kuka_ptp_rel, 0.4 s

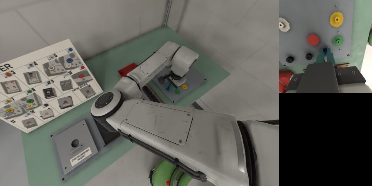R joints -39 62 104 115 -59 -91 12, 632 -154 19, 0 0 -100, -100 1 0, 13. Torso joints 511. Base. Head -34 64. Camera 493 160 542, 36 -25 -90, -57 -82 0

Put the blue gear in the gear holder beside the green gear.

PTP_REL {A1 -0.04, A2 -0.09, A3 0.14, A4 -0.16, A5 0.14, A6 0.15, A7 0.10}
GRIP(8.4)
